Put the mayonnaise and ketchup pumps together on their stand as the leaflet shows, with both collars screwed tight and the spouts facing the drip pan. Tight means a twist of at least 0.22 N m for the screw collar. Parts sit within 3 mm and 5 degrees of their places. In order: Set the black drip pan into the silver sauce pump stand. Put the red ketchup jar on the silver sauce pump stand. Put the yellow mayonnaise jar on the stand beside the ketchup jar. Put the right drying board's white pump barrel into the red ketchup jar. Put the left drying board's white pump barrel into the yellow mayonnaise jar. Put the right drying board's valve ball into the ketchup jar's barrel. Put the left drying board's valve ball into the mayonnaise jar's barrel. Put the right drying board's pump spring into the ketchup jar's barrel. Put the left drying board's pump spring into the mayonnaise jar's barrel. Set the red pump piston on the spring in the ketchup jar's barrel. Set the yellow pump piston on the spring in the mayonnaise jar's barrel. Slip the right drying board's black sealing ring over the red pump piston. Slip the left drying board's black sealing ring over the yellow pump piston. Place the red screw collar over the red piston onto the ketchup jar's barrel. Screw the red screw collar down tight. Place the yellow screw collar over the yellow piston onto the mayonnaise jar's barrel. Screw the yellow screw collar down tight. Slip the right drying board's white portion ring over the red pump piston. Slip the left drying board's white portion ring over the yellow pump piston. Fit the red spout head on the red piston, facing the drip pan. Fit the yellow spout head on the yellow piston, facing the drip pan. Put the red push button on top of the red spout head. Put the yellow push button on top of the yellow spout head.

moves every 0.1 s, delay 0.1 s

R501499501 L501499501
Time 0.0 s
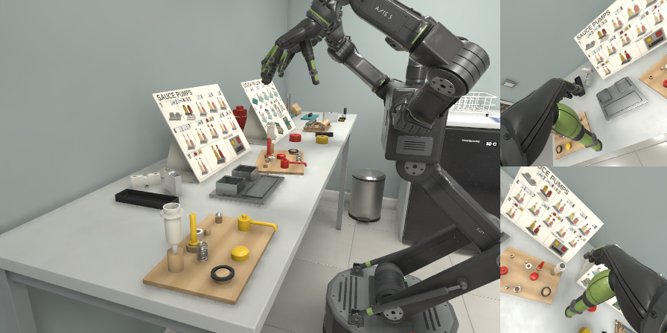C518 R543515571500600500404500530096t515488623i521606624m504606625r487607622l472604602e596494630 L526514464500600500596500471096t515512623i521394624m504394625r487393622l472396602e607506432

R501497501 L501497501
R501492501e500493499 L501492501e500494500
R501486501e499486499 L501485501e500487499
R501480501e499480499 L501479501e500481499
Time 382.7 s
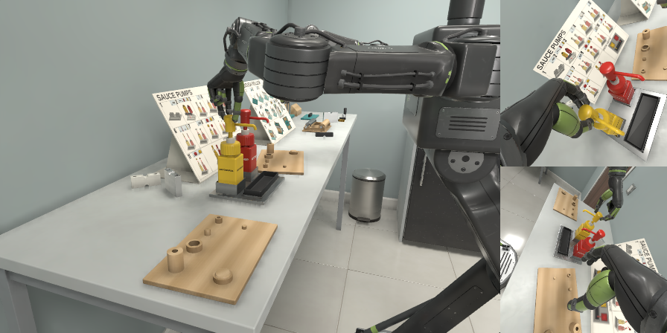C518 R536533538500600499437500422083t514498624i523596626m506595626r490540566l478539559e619501581 L488538475501600501554501416026t515474624i524434625m506432625r490457556l478458551e517504381

L501496498
L501495498
R501498498 L501495499
L501496499
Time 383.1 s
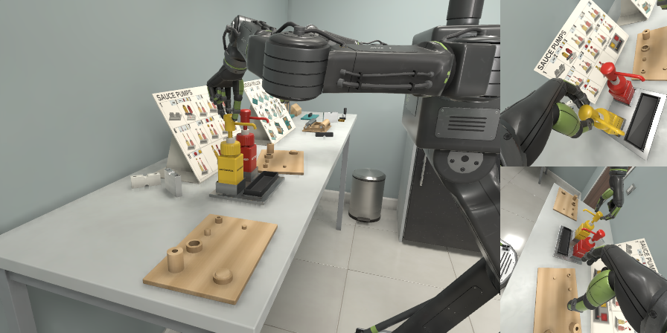C518 R536533538500600499437500423083t514498624i523596626m506595626r490540566l478539559e619501581 L488537475501600501554501416026t515474624i524434625m506432625r490457556l478458551e518503381

L501497499
hold
hold
L501500498
L501501498t500479494i499508498
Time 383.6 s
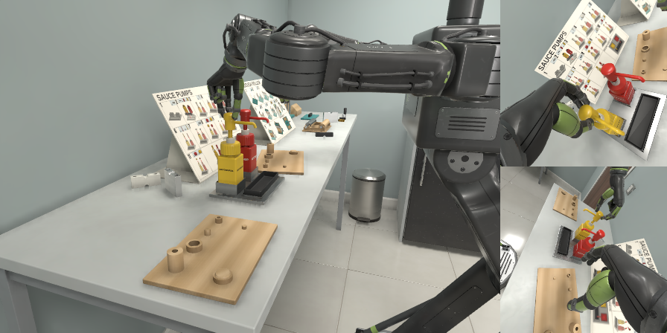C518 R536533538500600499437500422083t514498624i523596626m506595626r490540566l478539559e619501581 L488536475501600501554501416026t515474624i524434625m506432625r490457556l478458551e518503381

L501502498
L501502498
L501502498
hold
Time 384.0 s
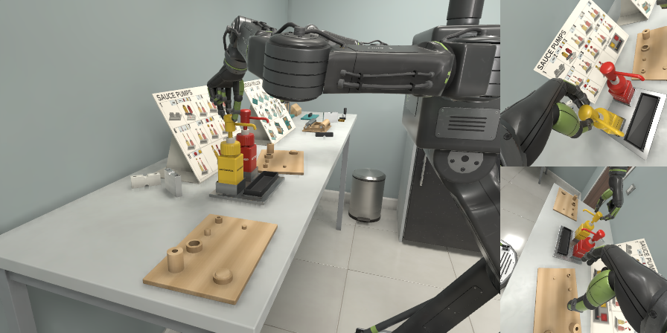C518 R536533538500600499437500422083t514498624i523596626m506595626r490540566l478539559e619501581 L488538475501600501554501416026t514474624i524434625m506432625r490457556l478458551e518504380

L501500499
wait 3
Lt501484496i499506498m500508498
Lt501488497i499505499m500507498
Lt501490498i499503499m500506499
Lt501492499m500505499
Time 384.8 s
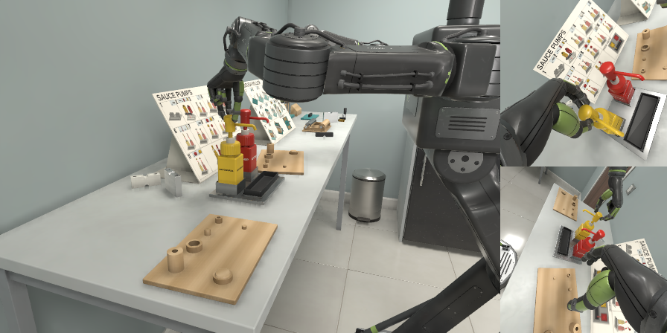C518 R536533538500600499437500422083t514498624i523596626m506595626r490540566l478539559e619501581 L488538475501600501554501416027t514474624i524433625m506431625r490457556l478458551e518504381

Lt501493499i500502500m500504499
Lt501494499l500500501
Lt501494499i500501500r500500501l501501501
Lt501495499m500503499r500501502l501501502
L501500499500498500500l501501502
L501499499500497500500r500501502
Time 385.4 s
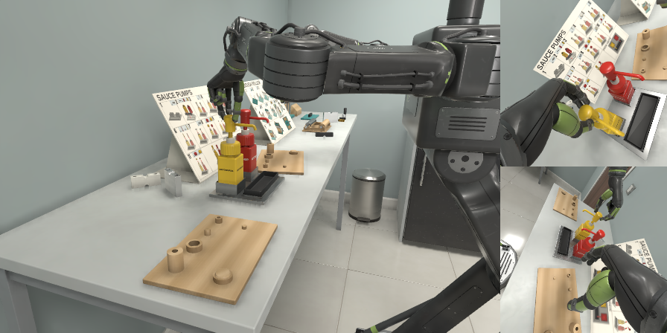C518 R536533538500600499437500422083t514498624i523596626m506595626r490540566l478539559e619501581 L488538475501600501554501416028t515475625i524433625m506431625r490458558l479459552e518504381

hold
Lt500496499r500500501l500500501
Lr500500501
Lt500497500i500501500m500502500
Lt500499500i500501500m500501500r500500499
Lt500502500i500498500m500498500r500500499l500500499
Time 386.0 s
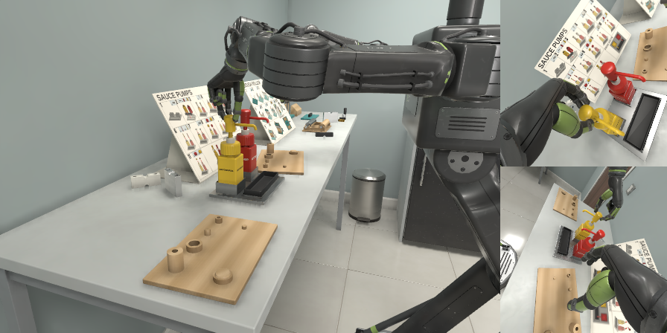C518 R536533538500600499437500422083t514498624i523596626m506595626r490540566l478539559e619501581 L488538475501600501556501417029t515476625i524433625m506431626r490458559l478459554e518504381

Lt500502500i500497500m500497500
L500500498t500502500
Li500498500m500499500r500500501l500500501
Lt500507500i500492500m500494500r500501503l501501503
Lt500510500i500489500m500490500r500502503l501501504
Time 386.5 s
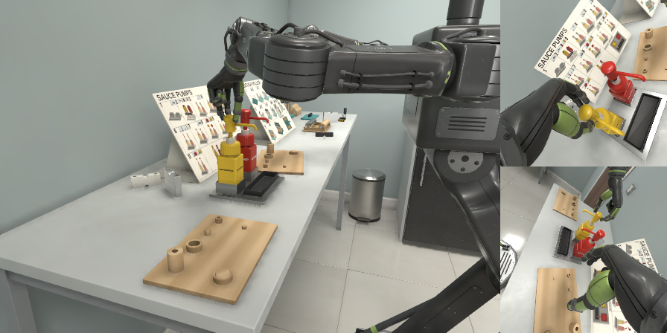C518 R536533538500600499437500422083t514498624i523596626m506595626r490540566l478539559e619501581 L488538475501600501556501417036t514479625i524428625m506427626r490459560l478459554e518504381

Lr500502503l500500503
Lr500501503l500500503
Lt501502500
Lr500500502
Lr500500502
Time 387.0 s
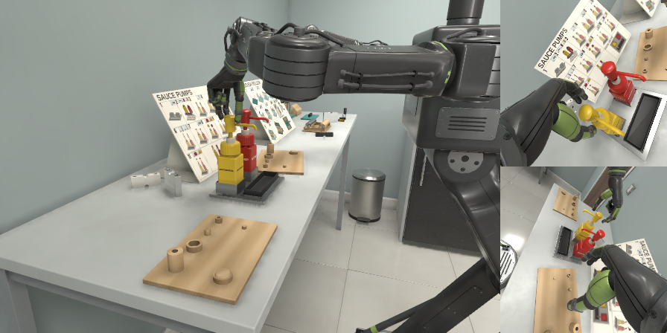C518 R536533538500600499437500422083t514498624i523596626m506595626r490540566l478539559e619501581 L488538475501600501556501417054t515488625i524419625m506418626r490461565l479460558e518504381

Ll500501501
Lr500499501
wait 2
L501493498
L501486498
L501479498
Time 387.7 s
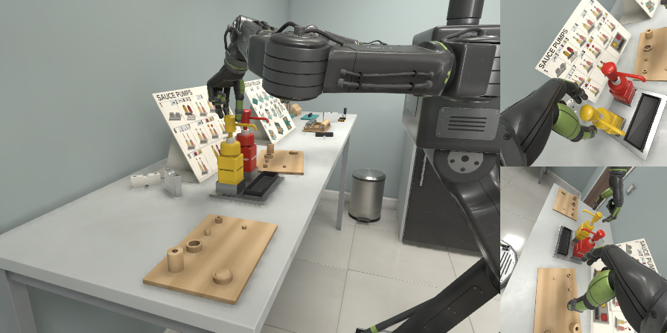C518 R536533538500600499437500422083t514498624i523596626m506595626r490540566l478539559e619501581 L488535475500600501556501417054t515488625i524419625m506418626r490460566l478461559e518503381

L501476498t500502500i500498500m501499500
L502476492500501500500
L503479483500503500500t500505500i500495500m500495500
L504482470500506501500e507493476
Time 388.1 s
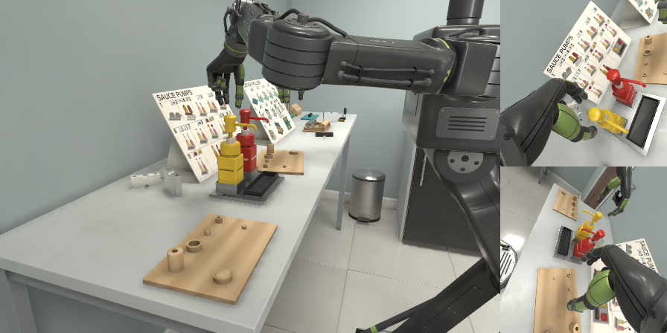C518 R536533538500600499437499422083t514498624i523596626m506595626r490540566l478539559e619501581 L488527473500600501555501417057t515489625i524417625m507417626r490460566l478461559e518500381

L505485460500509500500t500505500i499495500m500494500
L506487455499510500500t500505500i499495500m500495500
L507489454499509500500t500506500i500494500m500494500
L507491458499508500500
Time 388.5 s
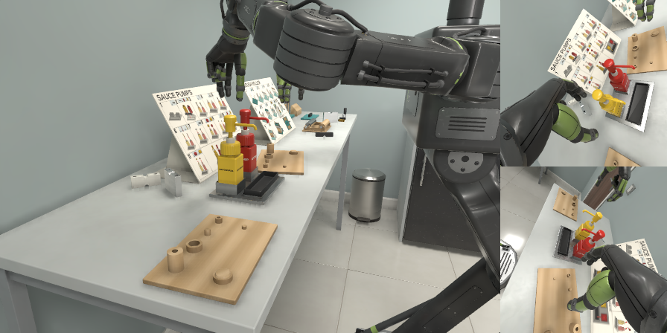C518 R536533538500600499437500422083t514498624i523596626m506595626r490540566l478539559e619501581 L490521456500600500544501410069t515495625i523411626m506411626r490460566l478461559e522498368

L506493462500507500500t500505500i500496500m500496500
L507493463500507499500
L507492462500507499500t500504500i500496500m500497500
L508493461499507500500
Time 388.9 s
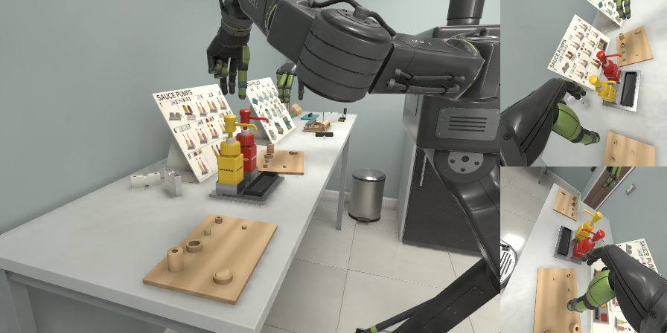C518 R536533538500600499437500422083t514498624i523596626m506595626r490540566l478539559e619501581 L493518438500600501533501406081t515501625i524406626m506406626r490460566l478461559e530500353

L508495462499506500500t500503500i500497500m500496500e518500476
L508495465500506500500i500498500
L507494469500505499500t500502500i500498500
L506496476500504499500
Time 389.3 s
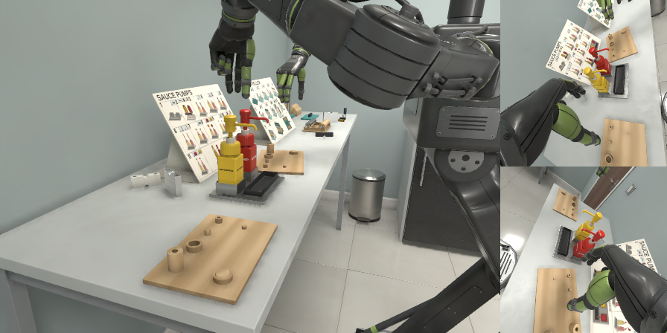C518 R536533538500600500437500422083t514498624i523596626m506595626r490540566l478539559e619501581 L496516424499600501526501403087t515504625i524402626m506402626r490460566l478461559e536500345

L504496484500503500500
L502498492
hold
hold
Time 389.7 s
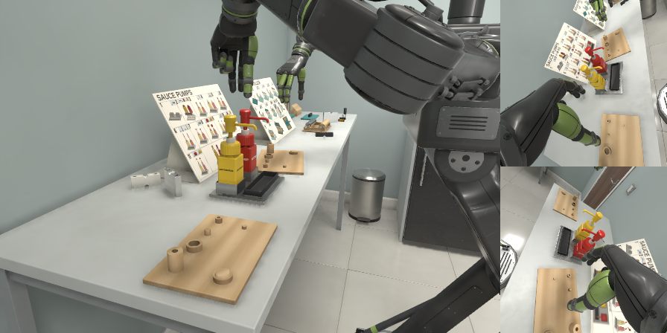C518 R536533538500600500437500422083t514498624i523596626m506595626r490540566l478539559e619501581 L497515418500600501522501402088t515505625i524401626m506402626r490460566l478461559e539501341

hold
hold
L502499500
hold
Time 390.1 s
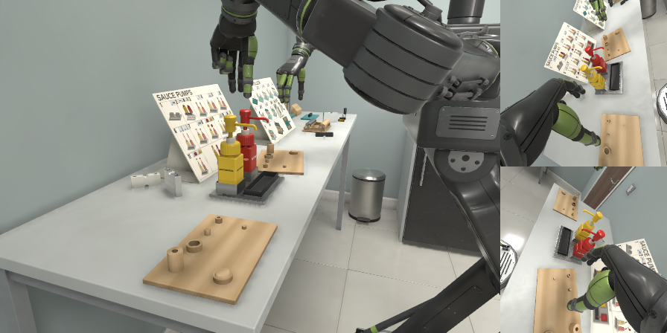C518 R536533538500600500437500422083t514498624i523596626m506595626r490540566l478539559e619501581 L497515419500600500522500403088t515505625i524401626m506402626r490460566l478461559e539501341

hold
L501499500
hold
hold
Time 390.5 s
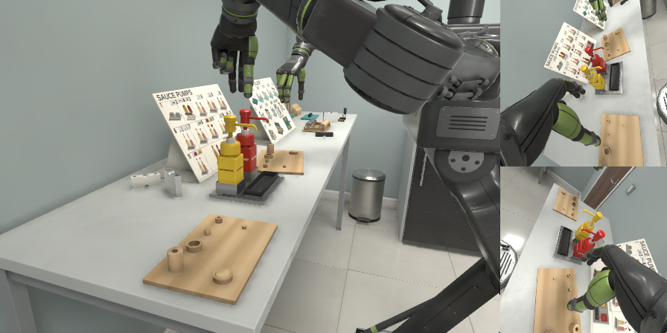C518 R536533538500600500437500422083t514498624i523596626m506595626r490540566l478539559e619501581 L497515419500600500522500403088t515505625i524401626m506402626r490460566l478461559e539501341

done
